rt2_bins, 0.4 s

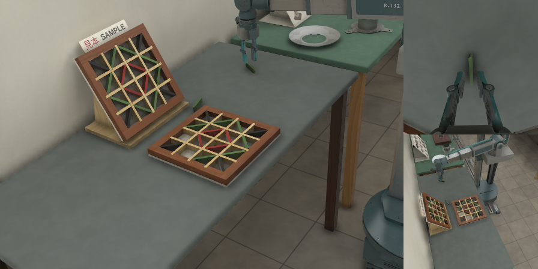R 118 -689 52, 0 0 -100, -84 54 0, 24. Camera 1592 309 910, -63 -54 -56, -61 79 -9

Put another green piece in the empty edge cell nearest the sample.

0 128 128 111 128 128 128 192
